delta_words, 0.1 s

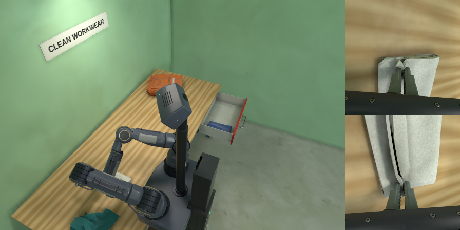R -351 1349 752, 19 88 43, 36 -47 81, 7. L -508 1350 824, 19 88 43, 36 -47 80, 4. Base. Camera 2184, 0 68 73, 100 1 0

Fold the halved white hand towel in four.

R right 1 down 1 away 1 tipaway 0 open 1 L right 1 away 2 tipaway 0 close 4
